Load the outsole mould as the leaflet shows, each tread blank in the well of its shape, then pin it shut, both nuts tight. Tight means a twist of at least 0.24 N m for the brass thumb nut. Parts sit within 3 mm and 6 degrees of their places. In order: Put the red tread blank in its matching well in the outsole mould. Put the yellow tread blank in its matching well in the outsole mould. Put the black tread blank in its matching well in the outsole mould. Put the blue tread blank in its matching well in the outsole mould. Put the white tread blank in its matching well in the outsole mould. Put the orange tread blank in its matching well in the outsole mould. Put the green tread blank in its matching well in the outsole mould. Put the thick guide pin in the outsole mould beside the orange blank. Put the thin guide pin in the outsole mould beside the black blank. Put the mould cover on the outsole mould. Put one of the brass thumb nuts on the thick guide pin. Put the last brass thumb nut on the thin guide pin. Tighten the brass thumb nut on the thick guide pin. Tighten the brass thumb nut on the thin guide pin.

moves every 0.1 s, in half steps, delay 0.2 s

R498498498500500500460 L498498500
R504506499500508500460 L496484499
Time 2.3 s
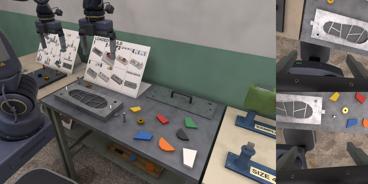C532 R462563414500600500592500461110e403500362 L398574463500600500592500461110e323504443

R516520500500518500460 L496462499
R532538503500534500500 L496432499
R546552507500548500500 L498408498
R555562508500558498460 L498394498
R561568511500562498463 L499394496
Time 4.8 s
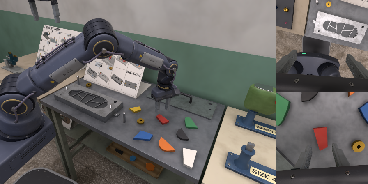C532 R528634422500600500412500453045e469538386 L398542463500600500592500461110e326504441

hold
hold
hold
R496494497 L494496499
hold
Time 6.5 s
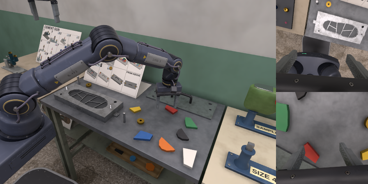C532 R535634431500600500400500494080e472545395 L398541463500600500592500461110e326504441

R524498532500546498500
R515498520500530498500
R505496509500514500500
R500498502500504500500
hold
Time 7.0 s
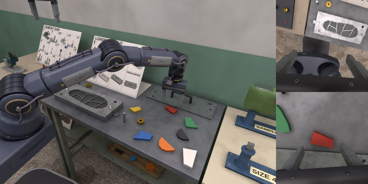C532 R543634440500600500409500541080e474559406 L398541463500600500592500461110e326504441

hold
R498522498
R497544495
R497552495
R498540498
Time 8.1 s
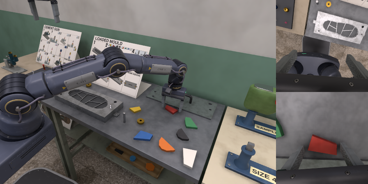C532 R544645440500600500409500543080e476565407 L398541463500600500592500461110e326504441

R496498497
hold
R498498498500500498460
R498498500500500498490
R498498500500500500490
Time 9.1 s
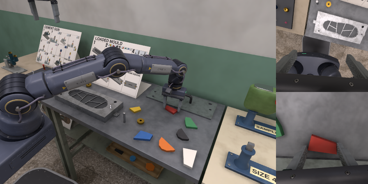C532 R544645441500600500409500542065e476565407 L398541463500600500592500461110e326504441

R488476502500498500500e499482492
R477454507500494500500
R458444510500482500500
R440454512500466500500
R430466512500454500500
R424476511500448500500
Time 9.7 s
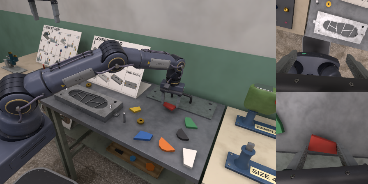C532 R540638442500600500407500537065e474557404 L398541463500600500592500461110e325504441

R415484512500442500500
R409488513500434500500
R403488512500430500500
R397486514500426502500e473454474
R397486512500426502500
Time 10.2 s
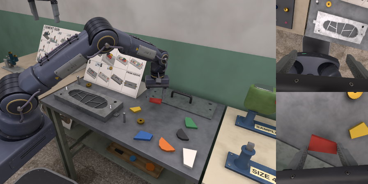C532 R520633445501600500401501490065e466538400 L398541463500600500592500461110e326504441

R397488512500424502500
R397490514500424500500
R399490514500426500500
R397490512500426500500
R395492511500424500500
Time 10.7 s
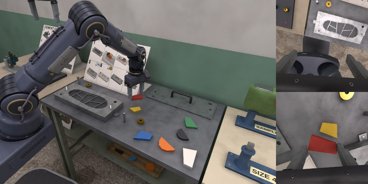C532 R494630449500600501429501429065e459527394 L398541463500600500592500461110e326504441

R395494513500424500500e487484494
R399494514498426500500e490490497
R397494514500426500500
R395494511500426500500
R393494511500426500500
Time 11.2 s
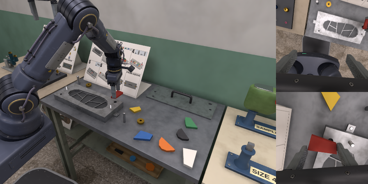C532 R469629452500600500488500401065e454521392 L398541463500600500592500461110e326504441

R393494511498426502500
R393494513500426502500
R400494510500430500500
R412496508500440500500e499506524
R426498506500448500500e503510525
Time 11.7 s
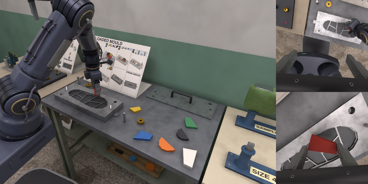C532 R442628456500600500553500415065e450519396 L398541463500600500592500461110e326504441

R437502505500456500500
R441504506500460500500
R445508506500462500500
R447516505500464500500
R462528501500474500500
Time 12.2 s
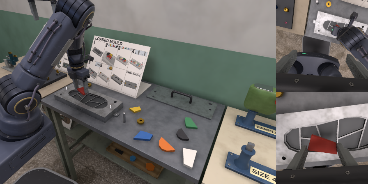C532 R423628458500600500585500448065e450521402 L398541463500600500592500461110e326504441

R474536498500486500500
R490524499
hold
hold
hold
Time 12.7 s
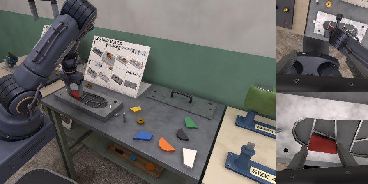C532 R415635458500600500594500465065e450524411 L398541463500600500592500461110e326504441

R498498500500498500500
hold
R498504500
R498510500
R498516500
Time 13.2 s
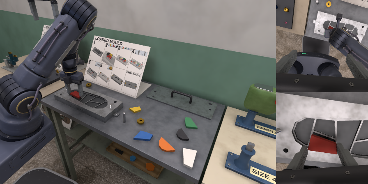C532 R415635459500600500594500466065e450524411 L398541463500600500592500461110e326504441

R500516498
R500512498
hold
R498500500
hold
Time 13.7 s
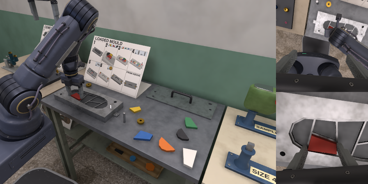C532 R415638459500600500594500466065e450526413 L398541463500600500592500461110e326504441

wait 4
R498500500
hold
hold
R498500498500500500514
R498500498500500500508
hold
R498500500
hold
hold
hold
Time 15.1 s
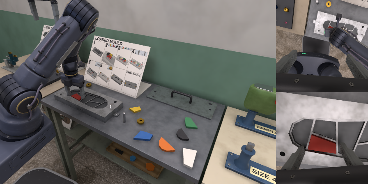C532 R415638459500600500594500466075e450526413 L398541463500600500592500461110e326504441

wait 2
R509486495500494498500
R518472490500488498500
R524466485500480498500e512488457
R531472482500474500500e514492456 L496498497
R535476483500472500500e512492457
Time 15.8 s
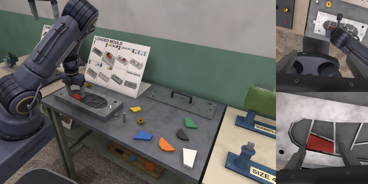C532 R417636458500600500595500470073e451525410 L398542463500600500592500461110e326504441

R537476483500472500500
R537476481500472500500
R539476479500470500500
R550470475500462500500
R563464471500454498500
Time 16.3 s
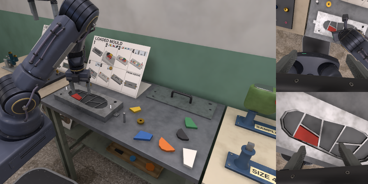C532 R426629454500600500600500493073e453522398 L398541463500600500592500461110e326504441

R573460468500448498500
R576460466498444500500
R564466473498452500500
R543474480500466500500
R520486491500482498500
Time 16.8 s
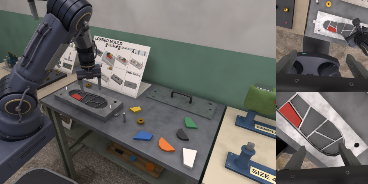C532 R443621447500600500594500533073e451518382 L398541463500600500592500461110e326504441

hold
hold
hold
B499495501
B497485503
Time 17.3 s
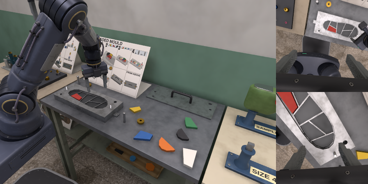C532 R449617444500600500588500548073e450516378 L398541463500600500592500461110e326504441

B494474506
B492464508
B491454509
B489446511
B488440512
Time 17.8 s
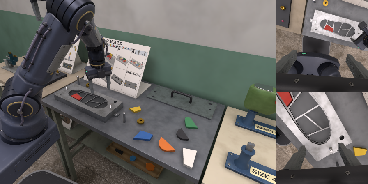C532 R455617440501600500587499549073e458516374 L404541458500600500592500462110e332504435

B486434514
B486431514
B486430515
B487431514
B486433514
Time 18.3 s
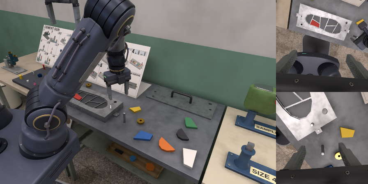C532 R479617427501600500585499553073e485516361 L427541443500600500594500466110e357504417

B487436513
B488441512
B490449510
B491458509
B493467507
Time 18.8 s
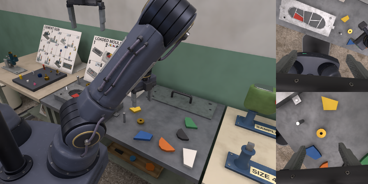C532 R506617414500600500582500557073e514516349 L453541427499600500596501471110e384504398

B495478505
B498489502
hold
hold
hold
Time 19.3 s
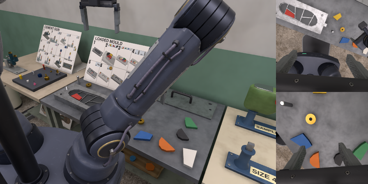C532 R518617409500600500581500559073e527516344 L465541421499600500596501473110e396504390

hold
hold
hold
hold
R513506494500488500505 L502516500500512500460
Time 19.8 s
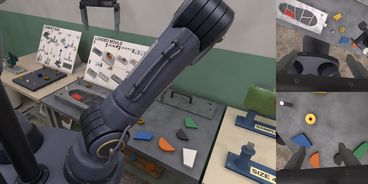C532 R518617409501600500581500559073e527516344 L465541421500600500596500473110e396504390

R530516486500474500500 L509536505500524500460
R554528475500458500500 L518558513500540500460
R567534469500446500500 L524572518500550500500
R578542467500438500500 L528586518500558500460
R579546467500436500500 L532590517500560498473
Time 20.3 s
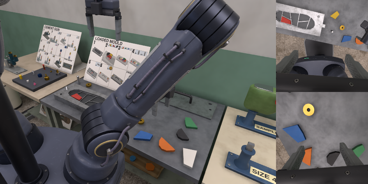C532 R526622406500600500566500575078e529518342 L468550423499600500589501454097e397505392

R575544468500438498500e540540475 L532590517500562498500
R569538469500442498500 L532592519500564498500
R552528477500456500500 L530590518500564500500
R535518485500470500500 L528592518500562500500
R518510490500484498500 L528596518500564498500
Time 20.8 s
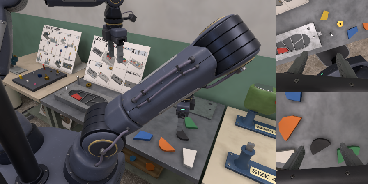C532 R545633398500600500519500598078e539527336 L477574428499600500551500414063e403510400

L528594518500562498500
L532594517500564498500
L534592515500562498500
L532592517502562498500
L530592516502564500500
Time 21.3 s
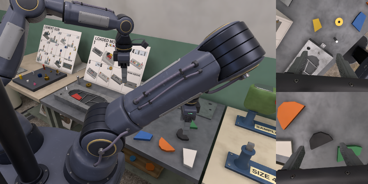C532 R549635396500600500509500600078e541529334 L485599433500600500497499400063e411519410

L529590520500562500500
L529592520500562498500
L527586520500558498500
L526576516500552498500
L519558511500540500500
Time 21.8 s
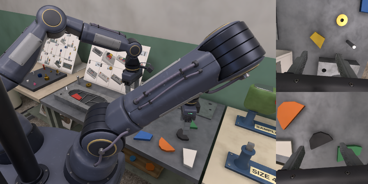C532 R549635396500600500509500600078e541529334 L493623438500600500444500417063e422534419

L511540508502528500500
L506520503502514498500
L502506500500504498500
hold
hold
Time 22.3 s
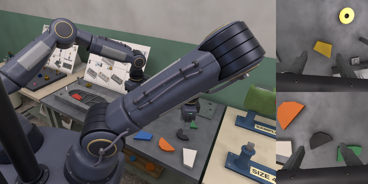C532 R549635396500600500509500600078e541529334 L498635441500600500424500435063e428545423

R498522498 L498520498
R497544495 L499542496
R496550497 L497552495500502500500
R496540499 L496542497
R496522499 L496524497
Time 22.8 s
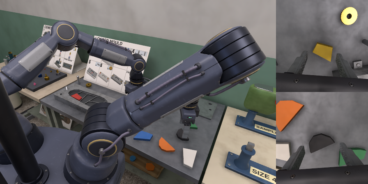C532 R548641396500600500509500600078e543531335 L498640440500600500424500435063e429547423

R496508499500500500500
L498498500
R498498500500500500460 L498498500500500500460
R498498500500500500460 L498498500500500500460
R498498498500500500460 L498500498500500500460
L498498498500500500460
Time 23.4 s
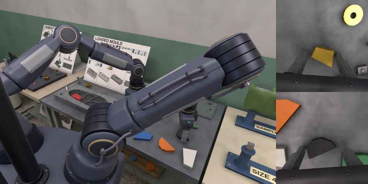C532 R548645396500600500509500600078e545535337 L498645440500600500424500435063e430550424

R498498498500500500460 L498500498500500500490
R498498498500500500490 L498500498500500498490
R498498500500500500490 L496500499500500498490
R498498500500500500490
hold
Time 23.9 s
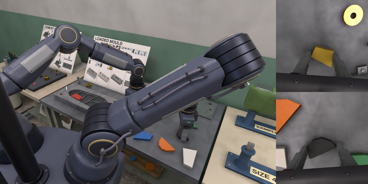C532 R548645396500600500509500600065e545535337 L498645440500600500424500435049e430550424

hold
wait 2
L496476497
L494450499502496500500
L481432505500484500500
L460434512500470500500
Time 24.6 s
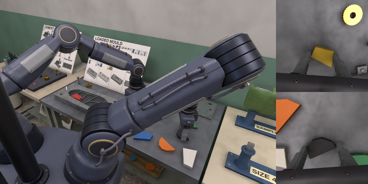C532 R548645396500600500509500600065e545535337 L497644440500600500424500435049e429549424

L441450520500458500500
L430470522500450500500
L424490525500444500500
L417498527500438500500
L409502529500432500500
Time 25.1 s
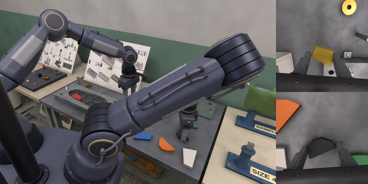C532 R548645396500600500509500600065e545535337 L487630444500600501444501417049e419536423

L409500531498430500500
L404496535498426500500
L404496535500426500500
L407500531500428500500
L403502529500426502500
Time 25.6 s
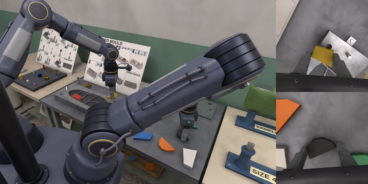C532 R548645396500600500509500600065e545535337 L464630452501600500502500400049e406527423

L407502529500430500500
L409498529500432500500
L426498526500444500500
L441498520500454500500
L452500513500464500500
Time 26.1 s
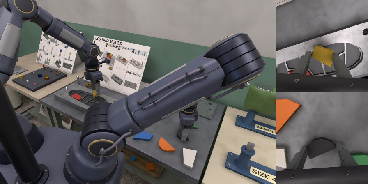C532 R548645396500600500509500600065e545535337 L441631460500600500562500421049e395521421

L458500512500470500500
L460500512500472500500
L462502513500472500500
L462504513500472500500
L462506513500474500500
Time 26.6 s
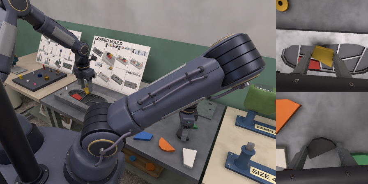C532 R548645396500600500509500600065e545535337 L429631464500600500584500446049e390520420

L468514510500478500500
L479522507500484500500
L490516503
hold
hold
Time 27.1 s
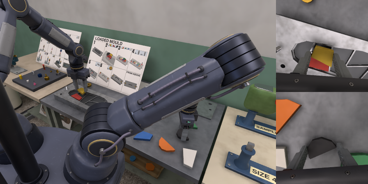C532 R548645396500600500509500600065e545535337 L421634467500600500594500465049e388520421

L498500498
hold
L498504498
L500510498
L500516498
L498516498
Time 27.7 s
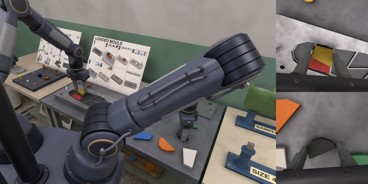C532 R548645396500600500509500600065e545535337 L420635468500600500594500466049e389521422

L496512497
hold
hold
hold
L498504500500500500515
